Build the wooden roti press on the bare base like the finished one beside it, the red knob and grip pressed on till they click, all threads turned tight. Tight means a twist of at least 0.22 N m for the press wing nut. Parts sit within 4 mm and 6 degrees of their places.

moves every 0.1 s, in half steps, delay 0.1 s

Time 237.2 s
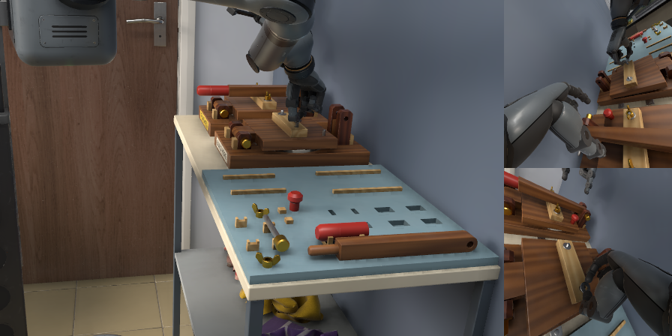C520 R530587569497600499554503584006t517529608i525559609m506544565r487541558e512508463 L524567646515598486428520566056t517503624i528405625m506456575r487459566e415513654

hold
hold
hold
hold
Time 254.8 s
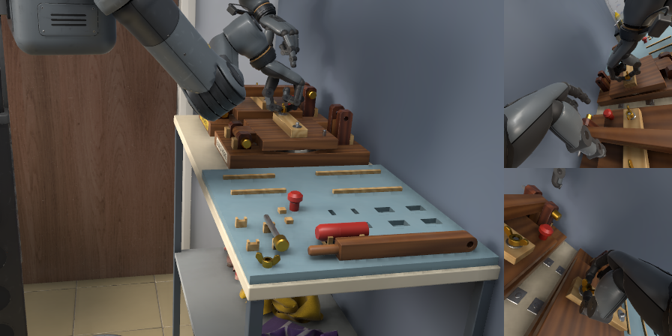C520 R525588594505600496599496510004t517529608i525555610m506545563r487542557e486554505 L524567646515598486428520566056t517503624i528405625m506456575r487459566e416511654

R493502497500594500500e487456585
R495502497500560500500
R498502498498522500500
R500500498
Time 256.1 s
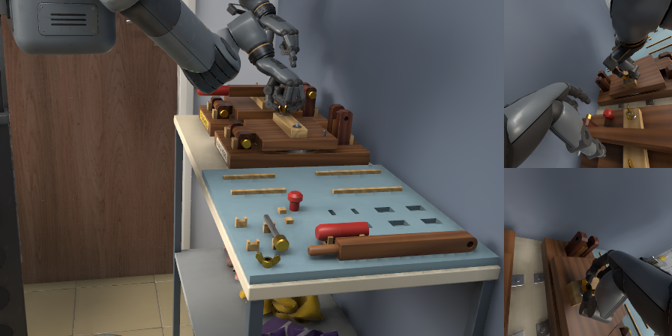C520 R524588593501600493586495449006t517528608i525556610m506545563r487542557e483547522 L524567646515598486428520566056t517503624i528405625m506456575r487459566e416511654

Rt500496500i500503500
Rt500499500i500506500m500499504r500499503
Rt500503500m500499507r500499505
Rt500505500m500498507r500498506
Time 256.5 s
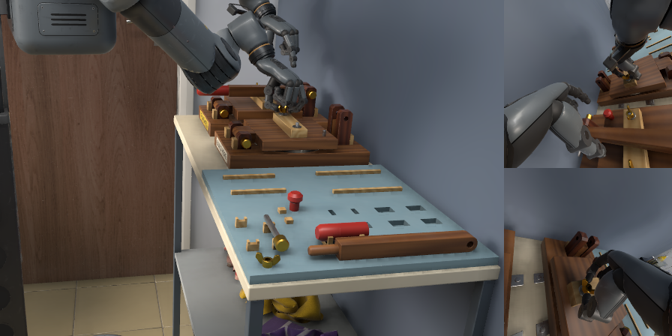C520 R524588593501600493586496449012t517524608i525561609m506544565r487541559e483547522 L524567646515598486428520566056t517503624i528405625m506456575r487459566e416511654

Rt501505500i500501500m500500506r500499506e508496499
R498500500m500500505
R498500500e510492498
R498500502t501502499e510490498
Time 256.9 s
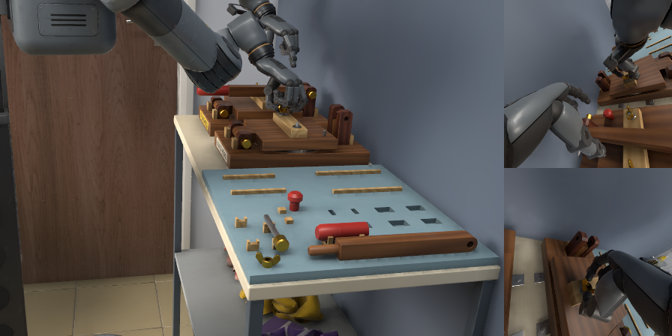C520 R523588594501600493586496449008t517529608i525563609m506543573r487540565e484546522 L524567646515598486428520566056t517503624i528405625m506456575r487459566e416511654

R500492502504480501500t500502499e528496471
R502482498511440506500e550506423
R503474495512410510500e558506393
R503474495508396513500e554494394
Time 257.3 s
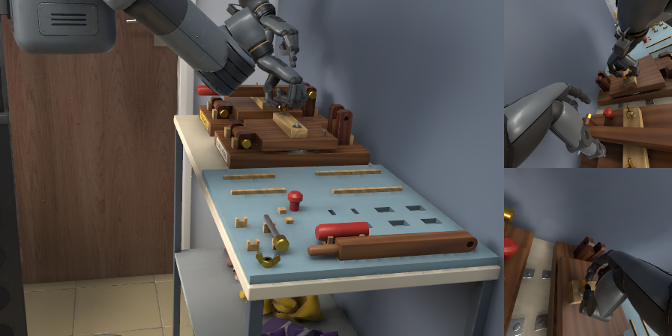C520 R523586594500600498597500475006t517531607i525563609m506543574r487540566e490546514 L524567646515598486428520566056t517503624i528405625m506456575r487459566e416511654

R502478500502388512500t500499500r500500501e544490406
R504488501496384513500
R503496506494384511500
R505498507493384509500
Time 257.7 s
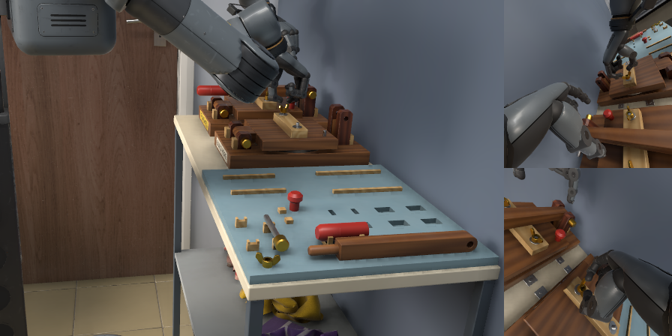C520 R523582594493600495583509555007t517530607i525563609m506543574r487540566e500544494 L524566646515598486428520566056t517503624i528405625m506456575r487459566e416511654

R503502506491384509500
R501508506491384508500
R501516506493404505500
R503520504496486503500
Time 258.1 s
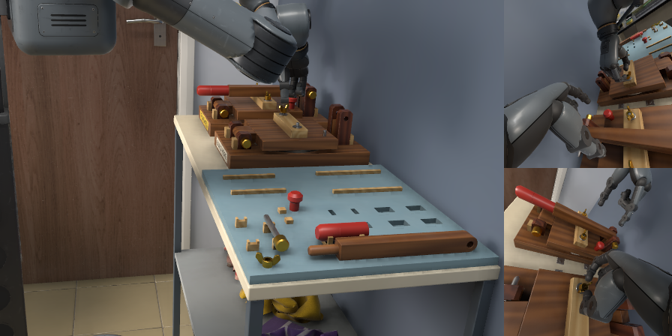C520 R524584594498599483513517598007t517530607i525563609m506543574r487540566e507534490 L524566646515598486428520566056t517503624i528405625m506456575r487459566e416511654

R502518498500566500500
R499510492500602500500
R499500494502608500500
R499500496502608498500i500499499e476530524
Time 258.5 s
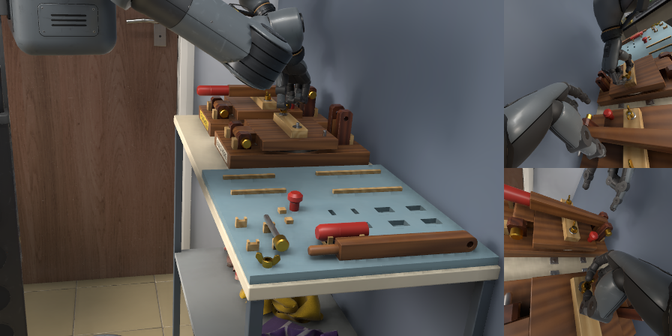C520 R524587594489598485554519582007t517530607i525564610m506543574r487540566e505537491 L524566646515598486428520566056t517503624i528405625m506456575r487459566e416511654

R497500496500608498500
R497500496500608498500t501501501e477516548
R495500497502610498500i500498499
R495498497500610498500e472508565
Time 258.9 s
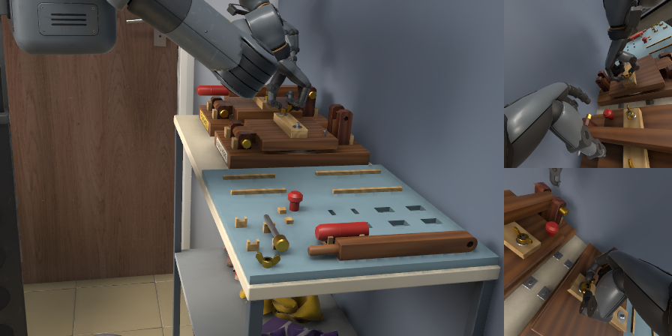C520 R523587593482598497597518518007t517529608i525563609m506543574r487540566e500543498 L524567646515598486428520566056t517503624i528405625m506456575r487459566e416511654

R495500497500608500500e490480564
R497498496500608498500e506456560
R500496498500586498500e518444546
R502492500500504498500e534450499
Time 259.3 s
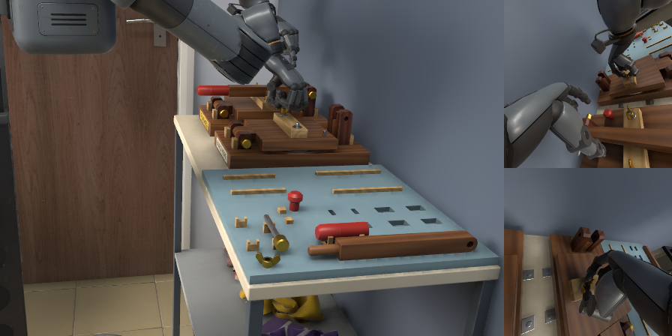C520 R522587593485598511581518444007t517530608i525562609m506543574r487540566e497540511 L524567646515598486428520566056t517503624i528405625m506456575r487459566e416511654

R504486499500424500500t501501499i500499500e545462450
R506482497498388502500e547464430
R506480499498380502500t500500499i500501500e537474427
R505484503498380502500e527480431
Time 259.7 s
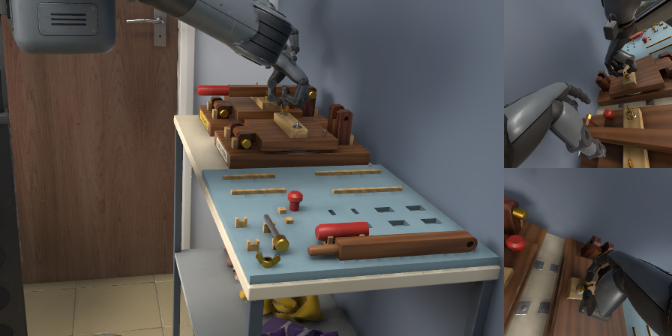C520 R523584593482598501598518492005t518531608i525562609m506543574r487540566e505530505 L524567646515598486428520566056t517503624i528405625m506456575r487459566e416511654

R503488506500380502500i500501500e524472437
R501492506500380502500e522466448
R501496506502382500500e516468463
R501500506502386502500
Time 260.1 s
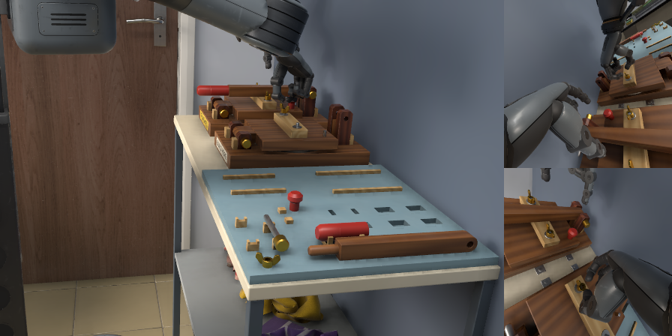C520 R523582593487598486567519571006t518530607i525563608m506543574r487540566e511524492 L524567646515598486428520566056t517503624i528405625m506456575r487459566e416511654

R501498506500390502500
R499498508500392502500
R497498509502394502500
R495500505502394502500
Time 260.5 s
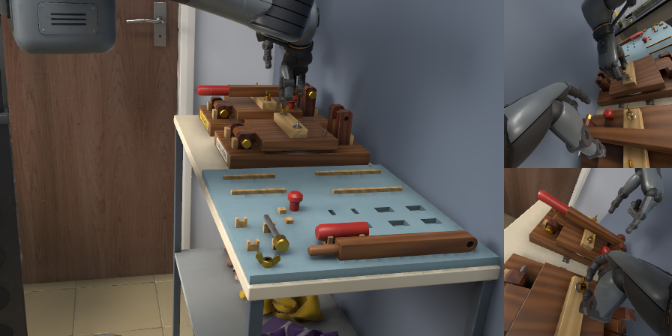C520 R524582594501598481494519598006t518530607i525563608m506543574r487540566e513518492 L524567646515598486428520566056t517503624i528405625m506456575r487459566e416511654

R494500503500394500500
R498506500500390500500
R506516499500386500500
R504522497500426500500
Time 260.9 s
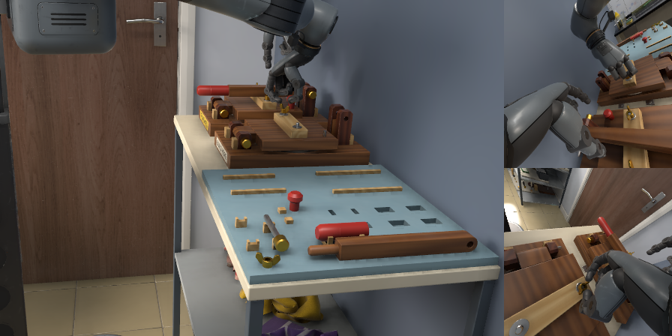C520 R524583595514598489425518563006t518530607i525563608m506543574r487540566e511517503 L524566646515598486428520566056t517503624i528405625m506456575r487459566e416511654

R496520503500518500500e503504491
R496514501500588498500
R502508498500610498500i500502502
R503506495502610500500i500503503
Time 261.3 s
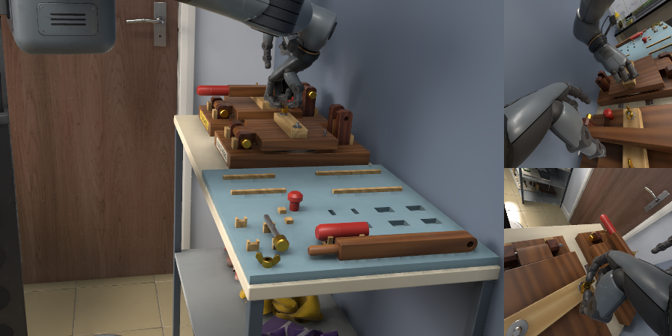C520 R524586595511598486439518577005t517530607i525560607m506543574r487540566e511518504 L524566646515598486428520566056t517503624i528405625m506456575r487459566e416511654

R503506495502606500500i500503503e513492441
R503506495502604500500i500504504
R503506493502604500500t500500501
R503506493502604500500i500505504
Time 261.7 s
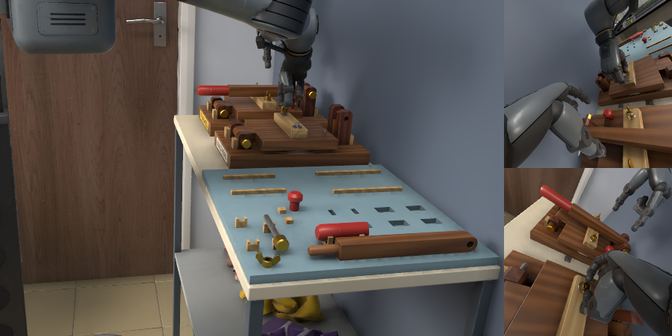C520 R524586594498598482511518598005t517530607i525560607m506543574r487540566e513517493 L524566646515598486428520566056t517503624i528405625m506456575r487459566e416511654

R503508493502608500500
R501508492502614500500i500505504
R501508492500620498500t501500500e483536531
R501508492500620498500i501506504e480532550
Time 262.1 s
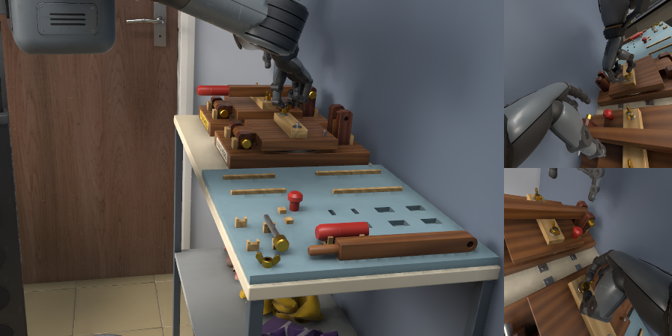C520 R523586594485598490578518560006t517530608i525561608m506543574r487540566e511524492 L524566646515598486428520566056t517503624i528405625m506456575r487459566e416511654

R499508492500620498500t501500499e475530559
R497508494500622500500e468530564
R496502499502620498500
R496500499502620498500i500499499e459520573
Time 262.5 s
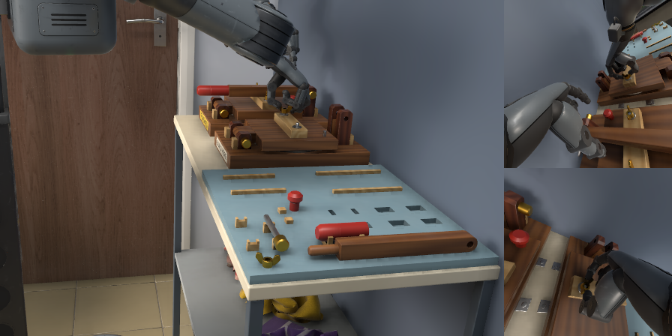C520 R523587593482598505595519476010t517529608i526567612m506543574r487540566e506530504 L524567646515598486428520566056t517503624i528405625m506456575r487459566e416511654

R498496498500566498500e486492541
R502492502498472498500t501502500i500497498
R506486501500406500500t501500500i500496497e540466445
R504480499500384500500t500502499i499494497r500500499e541468429
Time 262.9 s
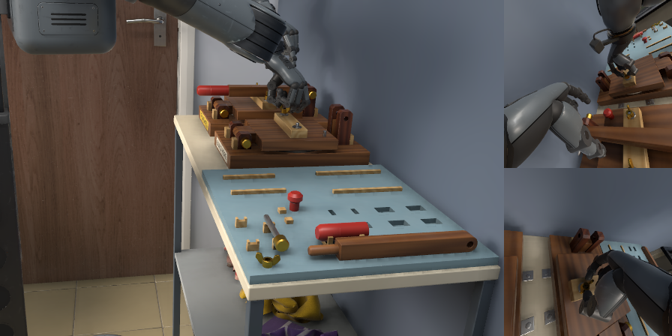C520 R523586594484598507590518459008t517530608i526565611m506543574r487540566e503530511 L524567646515598486428520566056t517503624i528405625m506456575r487459566e416511654

R504480499500382500500t500504498i499493496m500500497r500500497e533474428
R503484504500380500500t500505498i499494497e526474433
R503490506500380502500t500497501i500501501m500500501r500500501e521468442
R503496506500380502500t499497501i500504502e517468457
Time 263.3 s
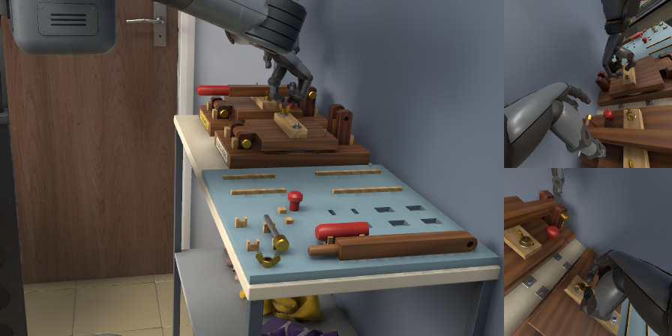C520 R523582593484598492588518544001t518533606i525558607m506544572r487540564e510524496 L524566646515598486428520566056t517503624i528405625m506456575r487459566e416511654

R501498506500384502500
R499498506500388502500
R499498506500392502500
R499498506502394502500
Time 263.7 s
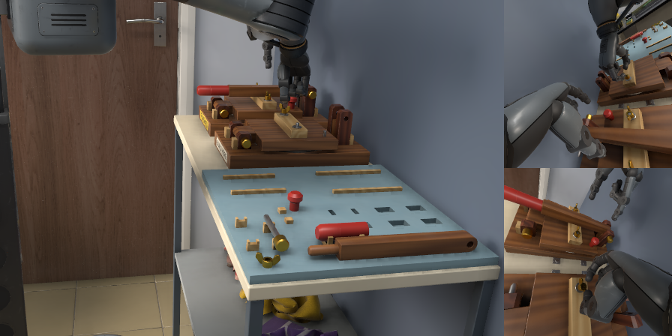C520 R524583594495598482525519595006t517530607i525562609m506543575r487540566e513517490 L524566646515598486428520566056t517503624i528405625m506456575r487459566e416511654

R497500507502396502500
R497500505500394500500
R494500503500392500500
R500508500500388500500
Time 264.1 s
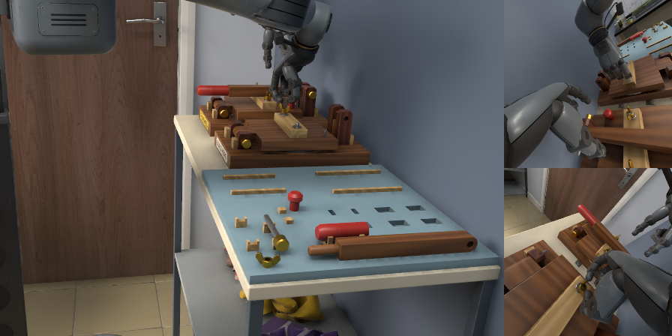C520 R524583595509598484450518585007t517530607i525563609m506543575r487540566e513515497 L524566646515598486428520566056t517503624i528405625m506456575r487459566e416511654

R506518497500386500500e472500590
R506518497498420500500e475494569
R504508499500468500500
hold
